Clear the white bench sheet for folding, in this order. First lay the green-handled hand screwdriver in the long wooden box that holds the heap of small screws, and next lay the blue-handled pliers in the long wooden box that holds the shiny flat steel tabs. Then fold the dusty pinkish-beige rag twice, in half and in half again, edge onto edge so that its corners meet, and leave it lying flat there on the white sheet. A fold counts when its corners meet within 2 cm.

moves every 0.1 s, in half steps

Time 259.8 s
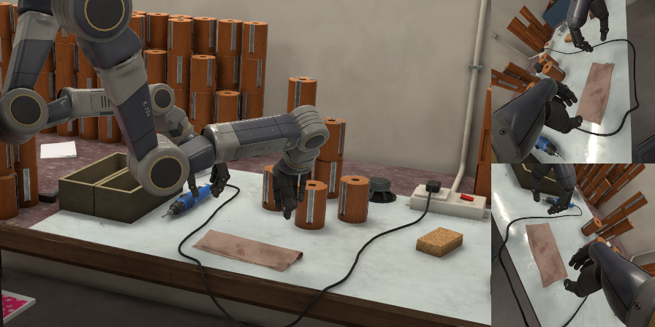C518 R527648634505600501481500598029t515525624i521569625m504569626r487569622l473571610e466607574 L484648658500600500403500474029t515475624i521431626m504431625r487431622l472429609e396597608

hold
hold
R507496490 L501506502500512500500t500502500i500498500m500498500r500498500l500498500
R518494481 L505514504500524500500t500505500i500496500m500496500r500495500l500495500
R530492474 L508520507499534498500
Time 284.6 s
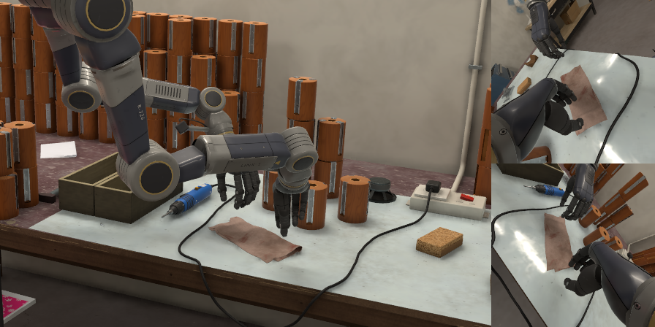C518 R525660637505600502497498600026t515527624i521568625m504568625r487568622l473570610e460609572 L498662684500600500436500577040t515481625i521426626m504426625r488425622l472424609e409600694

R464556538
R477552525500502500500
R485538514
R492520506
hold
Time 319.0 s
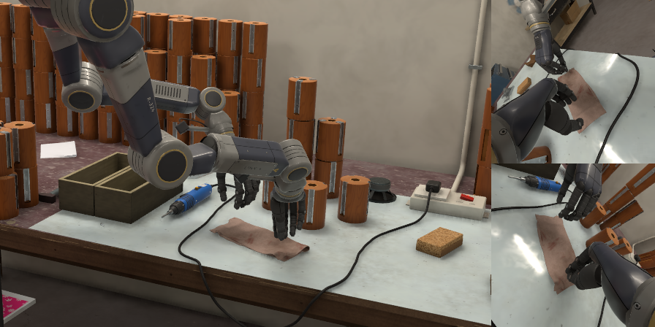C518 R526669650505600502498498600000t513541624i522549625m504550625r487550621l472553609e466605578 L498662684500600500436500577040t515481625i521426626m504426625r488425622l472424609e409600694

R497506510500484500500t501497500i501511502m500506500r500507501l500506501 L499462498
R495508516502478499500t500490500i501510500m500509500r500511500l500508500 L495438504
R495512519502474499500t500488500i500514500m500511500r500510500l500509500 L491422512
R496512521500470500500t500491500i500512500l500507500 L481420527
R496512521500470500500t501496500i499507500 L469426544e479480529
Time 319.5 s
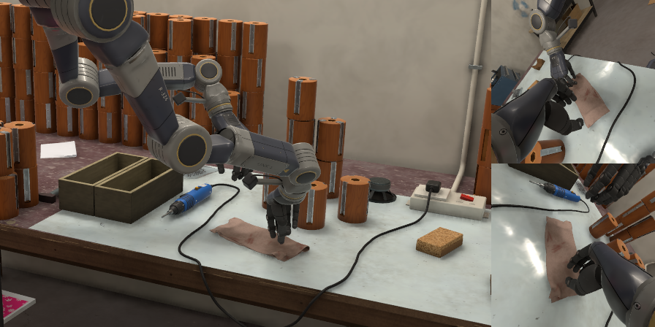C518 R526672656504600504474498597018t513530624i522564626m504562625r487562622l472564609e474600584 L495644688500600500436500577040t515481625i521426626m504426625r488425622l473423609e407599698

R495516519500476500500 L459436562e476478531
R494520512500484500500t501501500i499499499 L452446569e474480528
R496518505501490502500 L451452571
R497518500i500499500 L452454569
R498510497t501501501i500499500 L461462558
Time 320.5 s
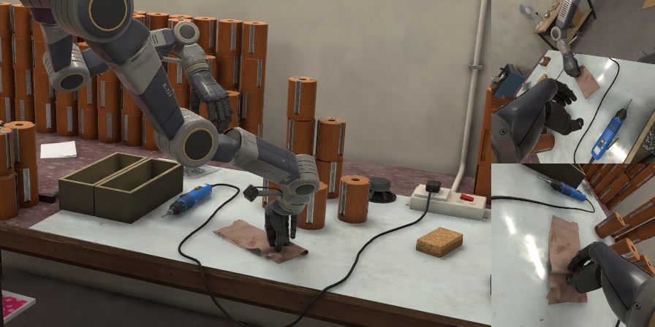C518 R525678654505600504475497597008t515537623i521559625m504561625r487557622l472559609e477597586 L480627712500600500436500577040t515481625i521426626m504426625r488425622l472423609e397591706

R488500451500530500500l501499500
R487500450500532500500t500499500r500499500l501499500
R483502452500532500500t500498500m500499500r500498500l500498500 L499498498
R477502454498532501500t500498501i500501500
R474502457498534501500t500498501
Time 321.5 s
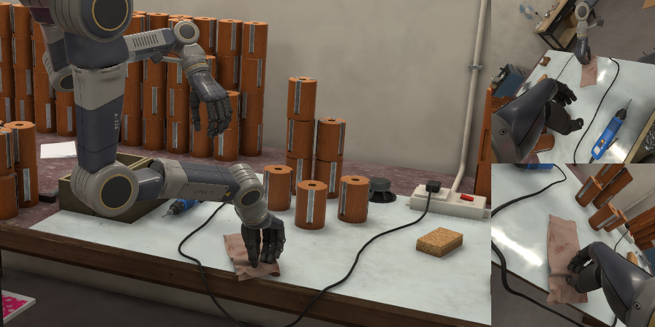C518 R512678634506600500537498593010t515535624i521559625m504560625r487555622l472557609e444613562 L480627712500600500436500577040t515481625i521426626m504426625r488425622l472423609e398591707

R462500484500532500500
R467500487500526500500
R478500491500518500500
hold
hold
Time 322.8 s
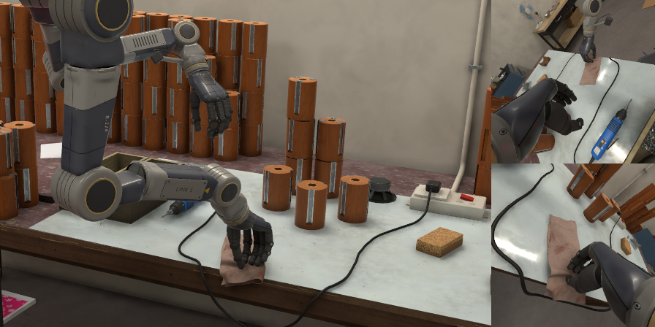C518 R507678632506600499552498585010t515535624i521559625m504560625r487555622l472557609e438613555 L480627712500600500436500577040t515481625i521426626m504426625r488425622l472423609e398591707

R495496486
R496482488
R498468494
R500466497t500497500i500503500m500503500r501506499l500508500
R500472500
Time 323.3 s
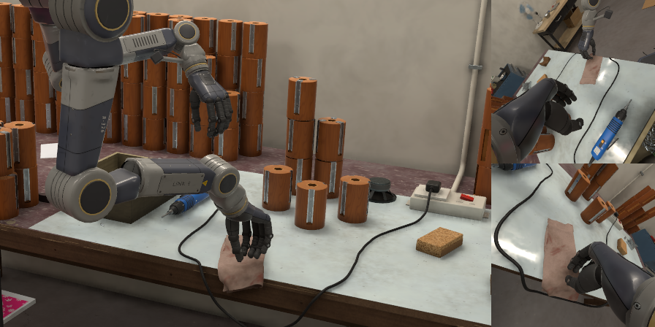C518 R506672630506600499552498585013t515532624i521561625m504561625r488557621l472560610e436613553 L480627712500600500436500577040t515481625i521426626m504426625r488425622l472423609e398591707

R500484500r500506500l501506500
Ri500501501r500504501l501502500
R499498498l500501500
hold
R498498497503500500500t500495501i500505500m500505501r500505500l500505500
R497494490512498496500t500487501i500513500m500513501r500510500l501511500
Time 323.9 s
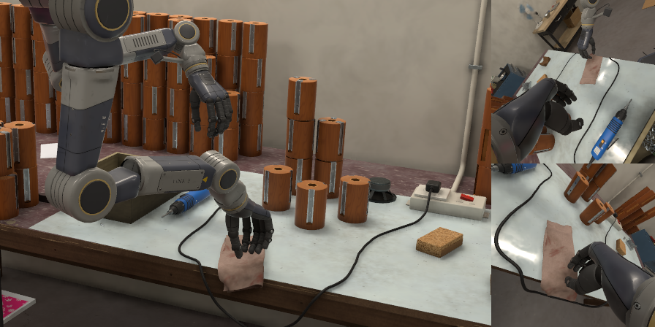C518 R506670630506600499552498585017t515531624i521562626m504563625r488563622l472565610e436613553 L480627712500600500436500577040t515481625i521426626m504426625r488425622l472423609e398591707

R495488481521494491500t500488500m500512500r500510500l501511500
R492484473531492488500r500509500l500509500
R492482470537490486500
R494482469536492485500
R495484471533492487500
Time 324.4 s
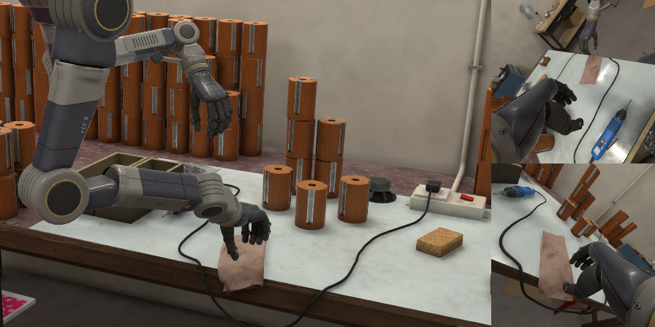C518 R505666625516595528544468584042t515519624i521575626m504576625r488576622l473578610e426610543 L480627712500600500436500577040t515481625i521426626m504426625r488425622l472423609e398591707

R494484472533490487500
R492484470537490486500 L499498498
R494482469539492485500
R495482471539492485500
R494482472539490485500
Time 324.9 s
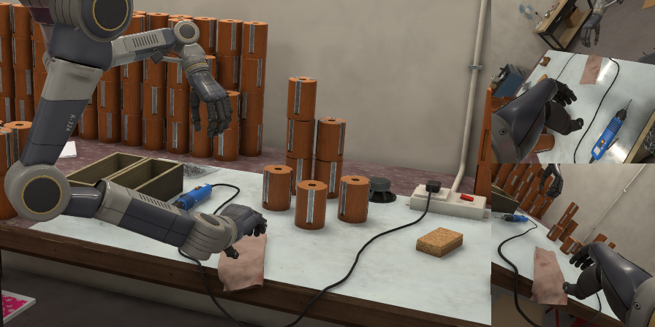C518 R503661618524577559531437571042t515518624i521575626m504576625r488576622l473578610e421608542 L480627712500600500436500577040t515481625i521426626m504426625r488425622l472423609e398591707

R495482471539490485500
R495484471539490485500
R494484472539490485500
R495486476533490487500
R495490484524492492500
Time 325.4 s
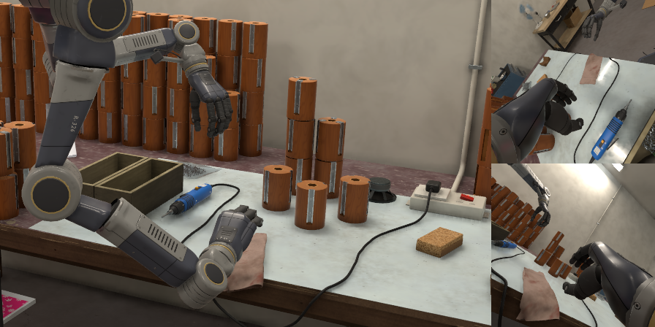C518 R502655611527548583515412546042t515518624i521575626m504576625r488576622l473578610e427611550 L480627712500600500436500577040t515481625i521426626m504426625r488425622l472423609e398591707

R495494491514496495500
R498496497506498498500
hold
hold
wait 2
R499500498
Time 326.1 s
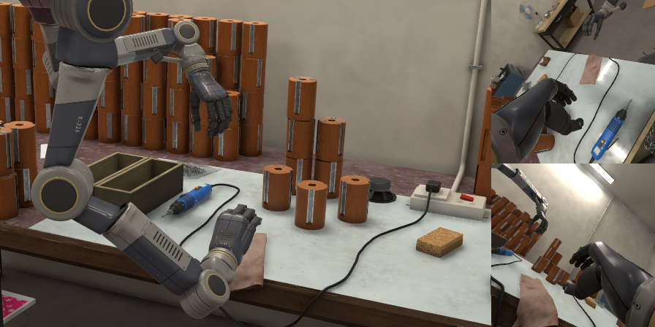C518 R502654611526542587512409540042t515518624i521575626m504576625r488576622l473578610e429612552 L480627712500600500436500577040t515481625i521426626m504426625r488425622l472423609e398591707

R499502498
hold
hold
hold
R499504498 L499504498
R499518498e501518502 L499516498e498514504
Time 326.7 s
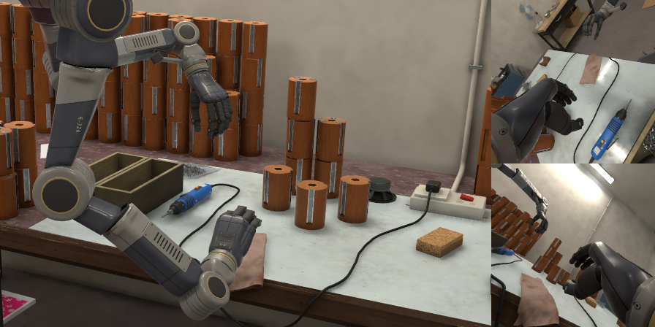C518 R502655611526542587512409540042t515518624i521575626m504576625r488576622l473578610e430612553 L480628712500600500436500577040t515481625i521426626m504426625r488425622l472423609e398592706

R500532500e498536501 L500532497e498532504
R500544500e501544502 L499544498e500544500
R499552498e508544507 L499552498e500546497
R499552498e508544507 L499550498e500544497
R499542498e501542502 L499540498e500542500
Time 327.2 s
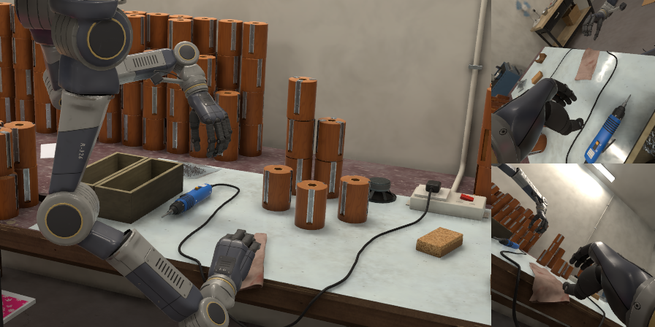C518 R502667611526542587512409540042t515518624i521575626m504576625r488576622l473578610e431623554 L480640712500600500436500577040t515481625i521426626m504426625r488425622l472423609e397603706

R499538498e499540498 L499536498e500540500
R499540498e500540500 L499538498e500540500
R499540498e500540500 L499538498e500540500
R499538498e498540501 L499538498e501540502
R499530498e494540495 L499530498e500538503
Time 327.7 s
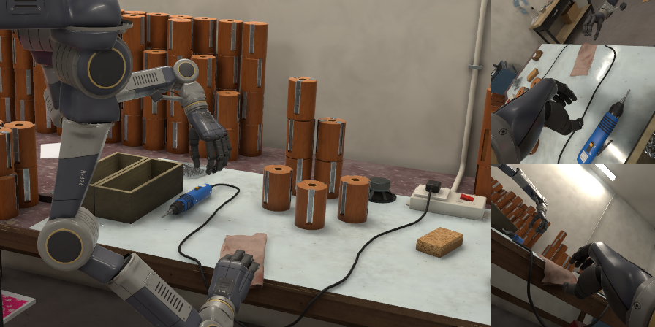C518 R502679611526542587512409540042t515518624i521575626m504576625r488576622l473578610e431634554 L480652712500600500436500577040t515481625i521426626m504426625r488425622l472423609e397614706

R499518498e491530492 L499518498e501528504
L499504498
hold
hold
hold
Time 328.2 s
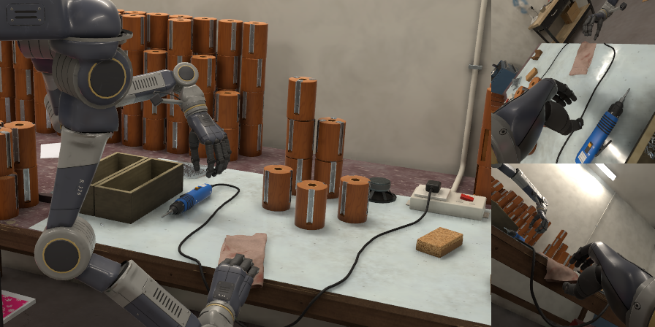C518 R502681611526542587512409540042t515518624i521575626m504576625r488576622l473578610e429638553 L480653712500600500436500577040t515481625i521426626m504426625r488425622l472423609e397617707

hold
R503502500502496499500t500492500i500508499m500508500r500508500l500508500
R504504502504490499500t500487500i500513499m500513500r500513500l500512499
R505508504504488499500i500512500
R505510506507486500500l500505499
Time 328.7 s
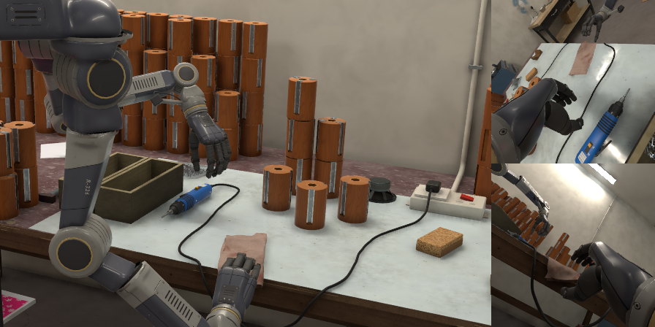C518 R503682611520539590509408538066t515507624i521588625m504588625r488588622l473590609e435639557 L480653712500600500436500577040t515481625i521426626m504426625r488425622l472423609e397617707

R506508508507486500500
R508506507506486498500
R505504504504488499500
R502502503503492500500
R500502510
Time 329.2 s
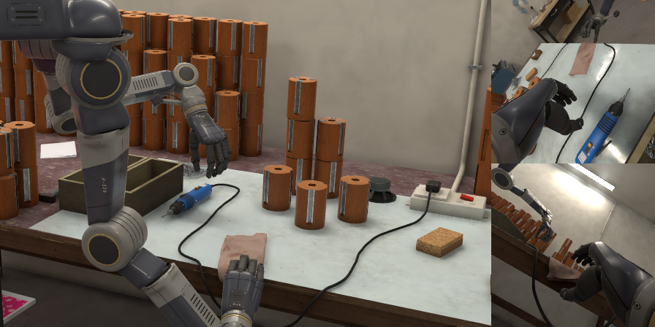C518 R504683614511534593504406534068t515506624i521589626m504588625r488589622l472591609e448638564 L480653712500600500436500577040t515481625i521426626m504426625r488425622l472423609e397617707

R503500518500498500500
R503498520
R501500522
R502500519
R503498520
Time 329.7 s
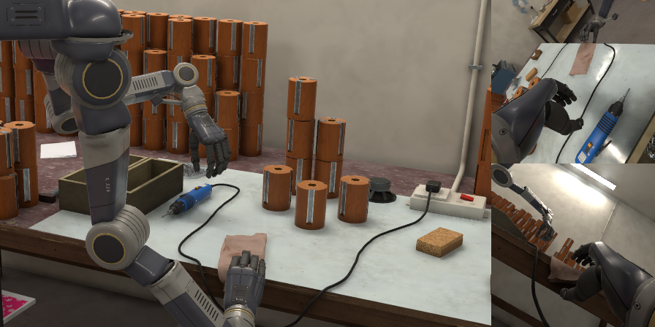C518 R505683619511535593504406534068t515506624i521589626m504588625r488589622l472591609e449638566 L480653712500600500436500577040t515481625i521426626m504426625r488425622l472423609e397617707

R503498520
R503500520
R502500519
R502498516
R500498510
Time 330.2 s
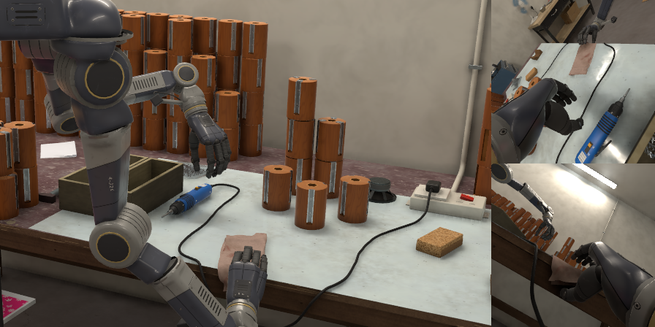C518 R506683625511535593504406534068t515506624i521589626m504588625r488589622l472591609e450638567 L480653712500600500436500577040t515481625i521426626m504426625r488425622l472423609e397617707

hold
hold
R499496496t500506500i500497500m500496500r500497500l500495501
R499492496t500514500i500489500m500488500r500489500l500487501
R499490496i500489500m500488500l500487500
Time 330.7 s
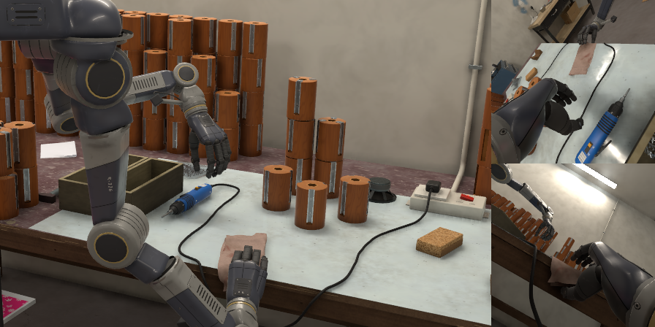C518 R506682624511535593504406535056t515511624i521582626m504581625r488582622l472581610e449638567 L480653712500600500436500577040t515481625i521426626m504426625r488425622l472423609e397617707

R500490497502500499500t500512500i500489500m500488500r500488500l500490499
R499492496t500511500i500489500l500497499
R500494493t500510500i500494500m500495500r500494500l500495500
R497496490t500503500i500495500m500496500r500495499
R496496488t500504500
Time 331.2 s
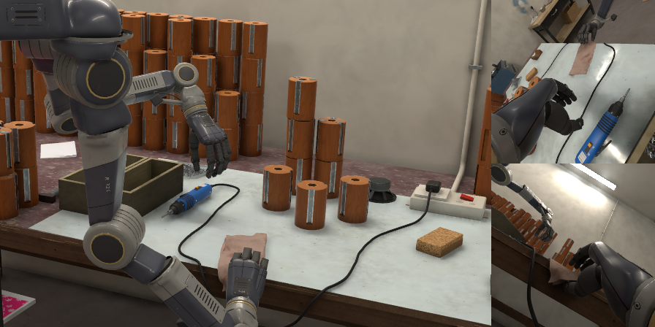C518 R506681623511534593504406534034t515522625i521570626m504571625r488571622l472572609e448638566 L480653712500600500436500577040t515481625i521426626m504426625r488425622l472423609e397617707

R496494488t500503499i500496499m500499500r500493500l500494500
R496494488t500507499i500494499m500499500r500494500l500494500
R496494488t500501500i500500499r500501500l500501500
R497494490i500502500
R498494491
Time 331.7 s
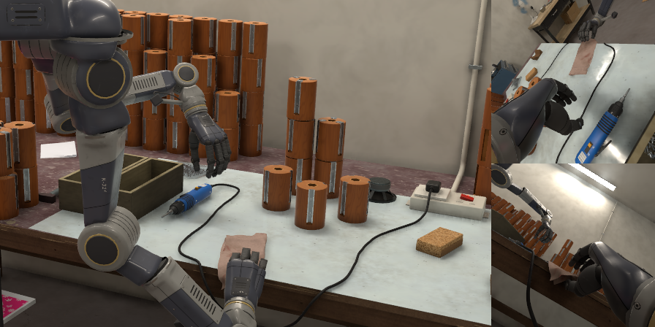C518 R505680620511534593504406534029t515525624i521568625m504569625r488569621l472571609e446639565 L480653712500600500436500577040t515481625i521426626m504426625r488425622l472423609e397617707

R498494491
R498492491
R500490493
R498490494
R498492494
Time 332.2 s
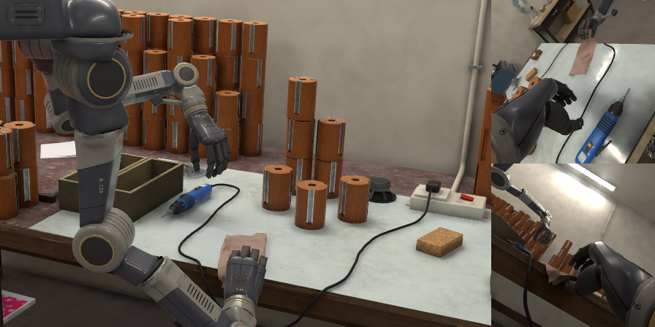C518 R505678618511534593504406534030t515525624i521569625m504569625r488570621l472572609e444639563 L480653712500600500436500577040t515481625i521426626m504426625r488425622l472423609e397617707

hold
hold
R499498498
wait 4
R499500498t500505500i500497500m500496500r500496500l500496500
R499502498l500495500
R500504497t500505500i500497500m500495500r500495500l500495500
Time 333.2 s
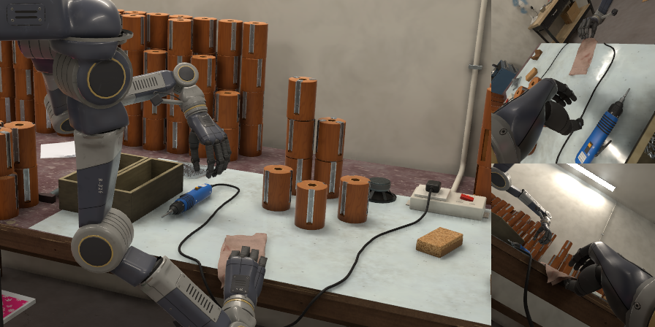C518 R505678618511534593504406534024t515528624i521567625m504566625r488567621l472569609e443639563 L480653712500600500436500577040t515481625i521426626m504426625r488425622l472423609e397617707

Rt500505500i500496500m500495500r500495500l500495500
R498504497m500495500r500495500l500495500
R498504497t500504500i500496500m500495500r500495500l500495500
R499502496t500504500i500496500m500495500r500495500l500495500
R500502497t500505500i500496500m500495500r500495500l500495500
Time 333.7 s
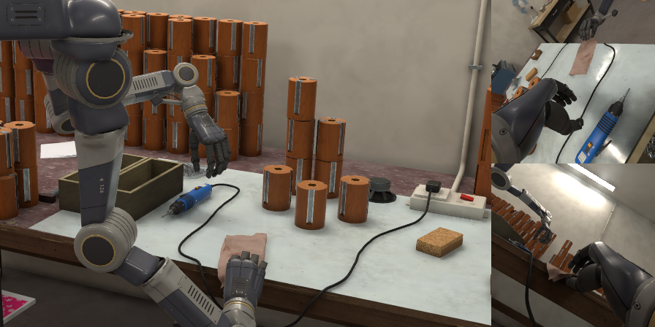C518 R505679617511534593504406534012t515534625i521562625m504559625r488560621l472561609e445639564 L480653712500600500436500577040t515481625i521426626m504426625r488425622l472423609e397617707

R499504498t500505500i500496500m500495500r500495500l501495500
Rt500505500i500496500m500495500r500495500l501495500
R498502497t499505500i500496500m500495500r500495500l500495500
R499502496t499505500i500496500m500495500r500495500l500495500
R500504497t500506500i500496500m500495500r500495500l500495500
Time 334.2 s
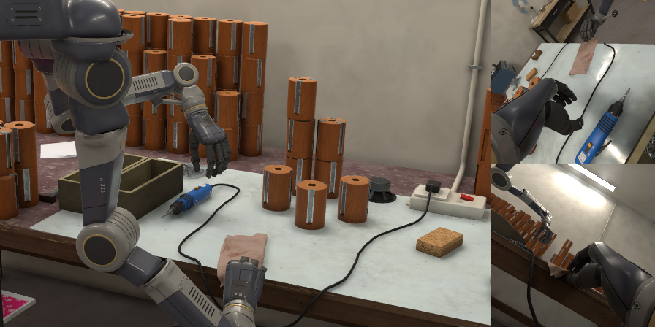C518 R505680617511534593504406534000t515540625i521556625m504552626r488552622l472553609e446639564 L480653712500600500436500577040t515481625i521426626m504426625r488425622l472423609e397617707

R499504498t500507499i500495500m500494499r500495500l500495500
Ri500494500r500496500
Rt500503498i500493499
Ri500492498m500497499
R499498498498500501500t501509497i499495498m500496498
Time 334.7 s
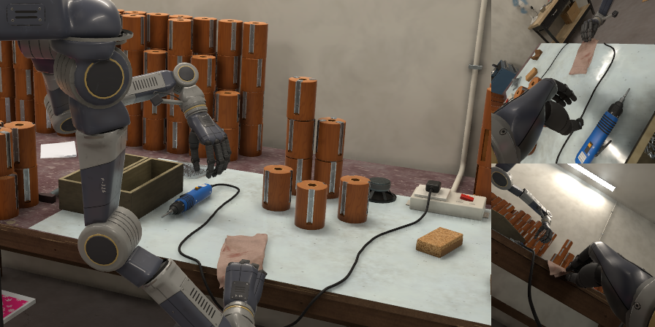C518 R505680617511534593504406534000t515538626i522552626m504550626r488547622l472549609e446639565 L480653712500600500436500577040t515481625i521426626m504426625r488425622l472423609e397617707

R500488503488498501500t501514497i499495498m500496498
R500478507477498503500
R500468510471498502500
R498464514468498502500t501512496
R501464517468498502500
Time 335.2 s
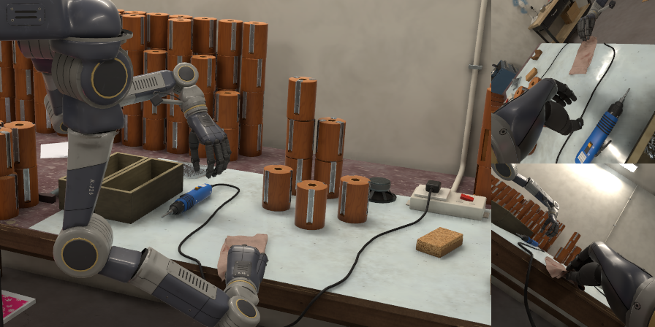C518 R505675619508554584505416554000t515541626i522554626m504551627r488547622l472548609e435639556 L480653712500600500436500577040t515481625i521426626m504426625r488425622l472423609e397617707

R500466520468496502500
R500468520468496502500
R500468520467498503500
R500468520467498503500
R500468520468496502500
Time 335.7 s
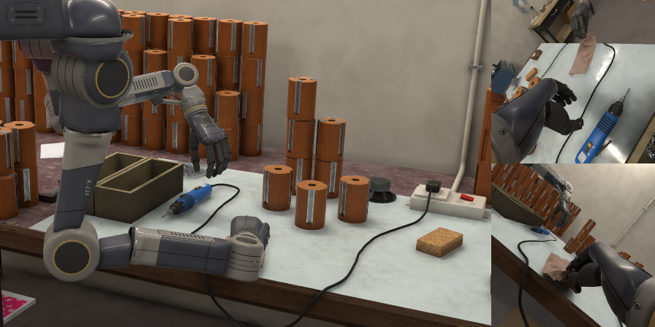C518 R505667624504577563505437577000t515540626i522553626m504550627r488547622l472548609e432638552 L480653712500600500436500577040t515481625i521426626m504426625r488425622l472423609e397617707

R501472517473498501500
R500480513478498501500
R500488507
R498494501497500500500
hold
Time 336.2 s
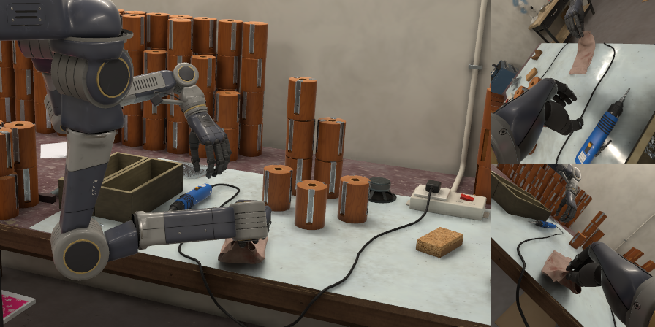C518 R505663627502587550504450587000t515540626i522554626m504550627r488547622l472548609e435639554 L480653712500600500436500577040t515481625i521426626m504426625r488425622l472423609e397617707

R499500498
hold
hold
hold
R499492508488498501500
R499484521476496501500
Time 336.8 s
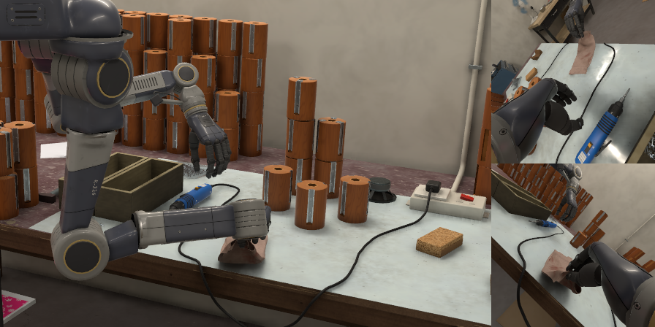C518 R505663628502588547504453588000t515540626i522554626m504550627r488547622l472548609e435639555 L480653712500600500436500577040t515481625i521426626m504426625r488425622l472423609e397617707

R499478531469496499500
R500476533467496500500
R501478534466496501500
R500480536464498500500
R499484538466496498500
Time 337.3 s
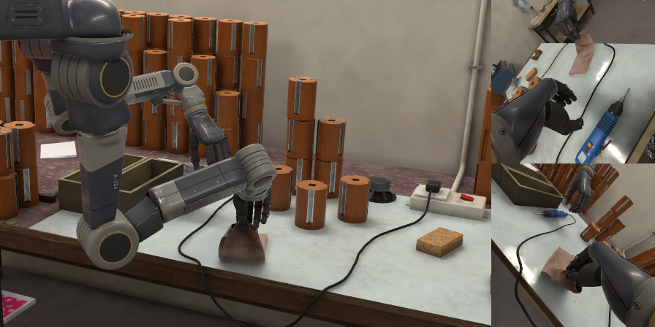C518 R505658636500599517501483599000t515540626i522554626m504550627r488547622l472548609e446638567 L480653712500600500436500577040t515481625i521426626m504426625r488425622l472423609e397617707

R500486540466496498500e538482569
R500490546466496498500
R499496548467496500500
R501504550467496500500
R501510550469498499500
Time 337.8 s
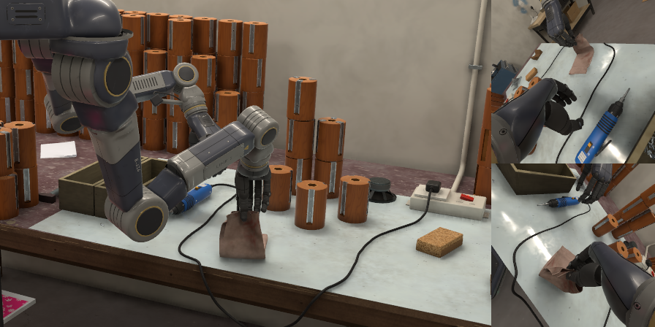C518 R506657648500599485497515599000t515540626i522554626m504550627r488547622l472548609e456632585 L480653712500600500436500577040t515481625i521426626m504426625r488425622l472423609e397617707

R498518547473498498500
R497522542478496497500
R498524537480496497500
R500526533483498498500
R501526527486500498500
